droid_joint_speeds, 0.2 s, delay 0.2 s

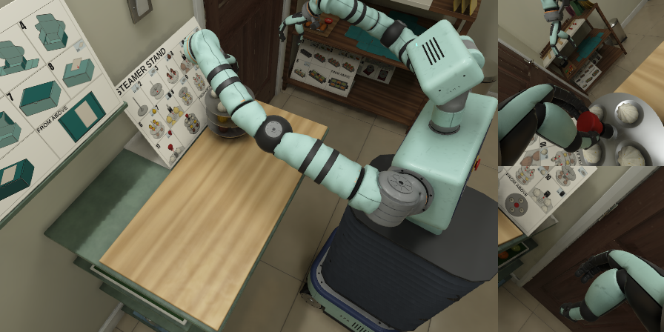R joints 82 57 -34 89 95 -106 66, 643 -230 1026, 0 0 -100, 99 13 0, 43, tips 13 12 104, 20 67 105, 5 68 106. L joints 107 34 -49 33 141 -112 -21, 665 102 1060, 0 0 -100, -11 99 0, 27, tips 14 -19 104, 20 -59 105, 5 -59 104. Torso joints 166. Base. Camera 126 767 1795, 33 -49 -81, -81 -58 1

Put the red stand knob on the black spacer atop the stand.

[0.00, 0.00, 0.00, 0.00, 0.00, 0.00, 0.00, 0.46, 0.000, 0.000, 0.000, 0.000, 0.000, 0.000, 0.000, 0.000, 0.000, -0.15, 0.23, -0.05, 0.55, -0.16, 0.35, 0.35, 0.61, 0.001, 0.008, 0.001, -0.002, -0.009, 0.001, 0.000, -0.011, 0.001, 0.000, 0.000, 0.000, 0.00]
